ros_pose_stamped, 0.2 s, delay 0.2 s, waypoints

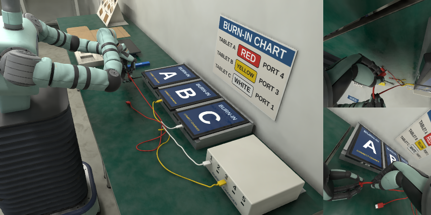R 503 44 114, -4 2 -100, 90 -44 -5, 0, tips 12 35 105, 15 44 106, 4 44 106. L 512 63 62, 30 -96 1, 65 21 73, 1, tips 13 -32 104, 18 -46 105, 4 -45 104. Base. Camera 238 -1113 720, 29 76 -58, 94 -35 0
right_pose: {position: {x: 0.5029, y: 0.0445, z: 0.1141}, orientation: {x: -0.849, y: -0.528, z: 0.011, w: 0.020}}
right_gripper: {position: 0.0000}
right_thumb: {thumb_x: 0.0120, thumb_y: 0.0352, thumb_z: 0.1054}
right_index: {index_x: 0.0153, index_y: 0.0439, index_z: 0.1059}
right_middle: {middle_x: 0.0041, middle_y: 0.0437, middle_z: 0.1061}
left_pose: {position: {x: 0.5118, y: 0.0626, z: 0.0616}, orientation: {x: 0.607, y: 0.354, z: -0.160, w: 0.693}}
left_gripper: {position: 0.0015}
left_thumb: {thumb_x: 0.0126, thumb_y: -0.0316, thumb_z: 0.1041}
left_index: {index_x: 0.0182, index_y: -0.0463, index_z: 0.1052}
left_middle: {middle_x: 0.0040, middle_y: -0.0452, middle_z: 0.1043}
base: {forward: 0.0000, left: 0.0000, turn_left: 0.000}

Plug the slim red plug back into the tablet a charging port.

right_pose: {position: {x: 0.5030, y: 0.0417, z: 0.1261}, orientation: {x: -0.849, y: -0.528, z: 0.011, w: 0.020}}
right_gripper: {position: 0.0301}
right_thumb: {thumb_x: 0.0123, thumb_y: 0.0179, thumb_z: 0.1037}
right_index: {index_x: 0.0176, index_y: 0.0602, index_z: 0.1047}
right_middle: {middle_x: 0.0033, middle_y: 0.0593, middle_z: 0.1048}
left_pose: {position: {x: 0.5117, y: 0.0626, z: 0.0615}, orientation: {x: 0.607, y: 0.354, z: -0.160, w: 0.693}}
left_gripper: {position: 0.0000}
left_thumb: {thumb_x: 0.0144, thumb_y: -0.0484, thumb_z: 0.0972}
left_index: {index_x: 0.0169, index_y: -0.0355, index_z: 0.1004}
left_middle: {middle_x: 0.0041, middle_y: -0.0391, middle_z: 0.1013}
base: {forward: 0.0000, left: 0.0007, turn_left: 0.000}
